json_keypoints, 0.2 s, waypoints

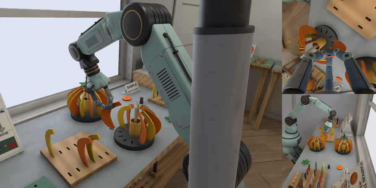R 454 -136 168, -35 -23 -91, 93 -11 -34, 1, tips 0 -6 146, 6 4 146, -11 7 146. Base. Camera -90 413 564, 53 -75 -40, -80 -60 8
{"arm": {"points": [496.6, -109.0, 276.7, 444.2, -135.2, 171.4, 463.8, -137.6, 164.3], "thumb": [0.0, -5.7, 145.8], "index": [5.6, 3.9, 145.9], "middle": [-11.0, 7.0, 146.1]}, "base": [0.0, 0.0, 0.000]}

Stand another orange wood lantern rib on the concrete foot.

{"arm": {"points": [483.8, -141.3, 273.5, 431.8, -168.9, 168.4, 451.4, -171.1, 161.4], "thumb": [0.0, 7.4, 138.3], "index": [-10.6, -5.3, 134.5], "middle": [5.8, -3.2, 135.3]}, "base": [-0.2, 0.3, 0.000]}
